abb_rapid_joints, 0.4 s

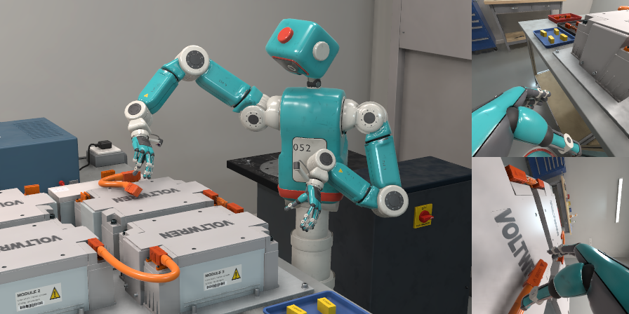R joints -9 134 -39 94 42 41 40, 325 -378 1033, 37 -16 -91, 68 71 15, 62, tips 10 -5 82, 16 66 83, 4 66 83, -6 26 44, -14 26 39. L joints 18 22 -65 144 -16 -104 128, 243 -8 925, 34 -66 -67, -69 -66 29, 63, tips 10 8 81, 14 -69 82, 3 -70 83, -8 -70 80, -19 -69 68. Torso joints 384. Camera 2035 299 1588, -93 -24 -27, -25 97 0
T_ROB_R: MoveAbsJ [-8.8,134.4,-39.2,93.8,41.8,40.8,40.1], vmax, fine, tool0;
T_ROB_R: g_MoveTo 61.7;
T_ROB_R: Set_thumb [10.3,-5.4,81.7];
T_ROB_R: Set_index [15.7,66.2,82.9];
T_ROB_R: Set_middle [4.4,66.2,83.0];
T_ROB_R: Set_ring [-6.2,26.3,43.7];
T_ROB_R: Set_little [-14.1,26.3,38.8];
T_ROB_L: MoveAbsJ [17.8,21.9,-65.4,144.1,-16.2,-104.3,127.9], vmax, fine, tool0;
T_ROB_L: g_MoveTo 63.4;
T_ROB_L: Set_thumb [9.9,7.6,81.3];
T_ROB_L: Set_index [13.9,-69.4,82.1];
T_ROB_L: Set_middle [2.6,-69.7,82.7];
T_ROB_L: Set_ring [-8.3,-70.2,80.2];
T_ROB_L: Set_little [-18.6,-68.6,67.6];
Set_torso [384.3];

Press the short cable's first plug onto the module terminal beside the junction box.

T_ROB_R: MoveAbsJ [-12.7,139.3,-34.7,96.1,44.9,27.5,55.2], vmax, fine, tool0;
T_ROB_R: g_MoveTo 60.8;
T_ROB_R: Set_thumb [9.4,-4.5,81.8];
T_ROB_R: Set_index [15.8,66.0,82.6];
T_ROB_R: Set_ring [-6.2,26.2,43.7];
T_ROB_R: Set_little [-14.0,26.3,38.9];
T_ROB_L: MoveAbsJ [17.8,21.9,-65.5,144.2,-16.3,-104.4,127.9], vmax, fine, tool0;
